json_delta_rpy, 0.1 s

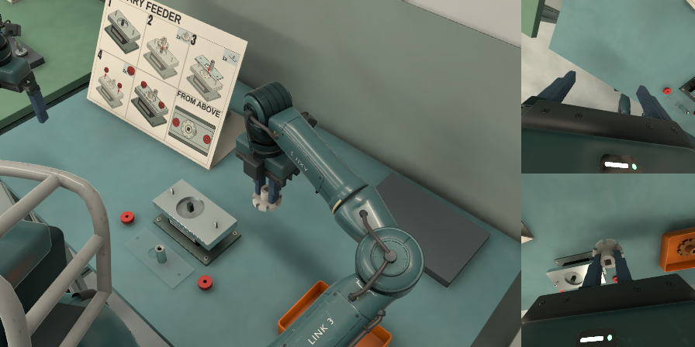R 475 -145 139, 0 0 -100, -37 -93 0, 22. L 473 396 179, 0 0 -100, 0 -100 0, 110. Base. Camera -116 -350 874, 63 23 -74, 35 -94 0

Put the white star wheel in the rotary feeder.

{"right": {"position": {"x": -4.5, "y": 22.4, "z": -0.5}, "grip": 0.12}}
